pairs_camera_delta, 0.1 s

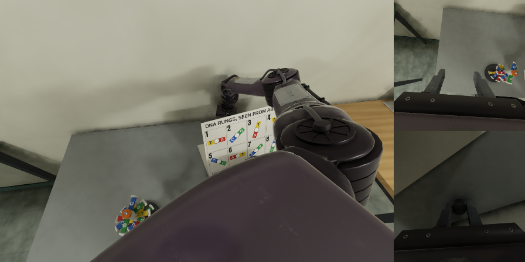R 164 -55 948, 1 56 83, -99 -12 9, 28. L -502 201 283, -7 12 99, 99 -12 8, 60. Base. Head -38 56. Camera 787, 0 -56 -83

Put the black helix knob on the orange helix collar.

R: position x=+2 y=-19 z=-29 rotation rx=+0.3 ry=+0.0 rz=+0.0 grip=-28 | L: position x=+0 y=+0 z=+0 rotation rx=+0.1 ry=+0.0 rz=+0.0 | base forward=+0 left=+0 turn_left=+0.0
